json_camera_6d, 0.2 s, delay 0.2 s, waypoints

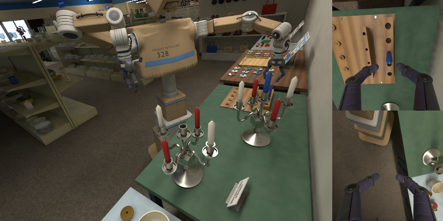R -166 -111 798, 12 84 53, 62 35 -70, 38, tips 0 -28 146, 0 27 147. L 714 -209 1080, 11 84 53, 82 22 -52, 41, tips 0 29 146, 0 -29 146. Base. Camera 637, -12 -84 -53
{"right": {"position": [-0.166, -0.111, 0.798], "rotation": [0.774, -0.413, 0.479, 0.621, 0.351, -0.701], "gripper": 0.038, "thumb": [0.000, -0.028, 0.146], "index": [0.000, 0.027, 0.147]}, "left": {"position": [0.714, -0.209, 1.080], "rotation": [0.558, -0.493, 0.667, 0.823, 0.224, -0.523], "gripper": 0.041, "thumb": [0.000, 0.029, 0.146], "index": [0.000, -0.029, 0.146]}, "base": [0.000, 0.000, 0.000]}

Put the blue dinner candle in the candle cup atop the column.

{"right": {"position": [-0.166, -0.111, 0.798], "rotation": [0.774, -0.416, 0.478, 0.621, 0.349, -0.702], "gripper": 0.038, "thumb": [0.000, -0.028, 0.147], "index": [0.000, 0.027, 0.146]}, "left": {"position": [0.723, -0.166, 1.104], "rotation": [0.552, -0.497, 0.669, 0.825, 0.211, -0.524], "gripper": 0.036, "thumb": [0.000, 0.026, 0.145], "index": [0.000, -0.025, 0.146]}, "base": [0.000, 0.000, 0.000]}
